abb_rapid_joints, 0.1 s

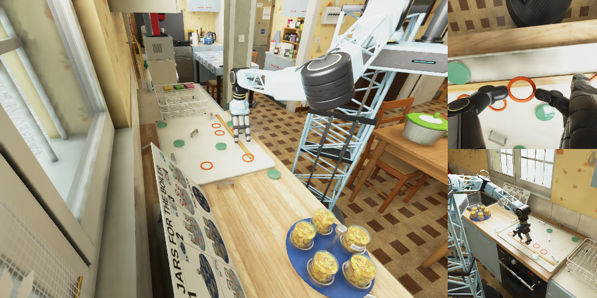R joints 11 107 -68 117 116 79 -172, 227 -486 60, 0 -1 -100, 79 61 -1, 47, tips 0 -38 160, 30 105 172, 0 33 160, -30 97 175. Torso joints 873. Camera 1113 -154 589, -75 -34 -57, -43 90 2
MoveAbsJ [11.4,107.4,-68.2,117.2,116.2,79.2,-172.3], vmax, fine, tool0;
g_MoveTo 47.1;
Set_thumb [0.0,-37.8,160.4];
Set_index [30.3,105.0,172.2];
Set_middle [0.0,32.6,160.5];
Set_ring [-30.3,97.2,175.3];
Set_torso [873.1];

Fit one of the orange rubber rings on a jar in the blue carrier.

MoveAbsJ [4.3,104.9,-66.8,122.2,115.7,78.9,-170.7], vmax, fine, tool0;
g_MoveTo 32.2;
Set_thumb [0.0,-33.9,159.2];
Set_index [30.3,108.2,170.1];
Set_middle [0.0,26.1,158.4];
Set_ring [-30.3,95.3,176.3];
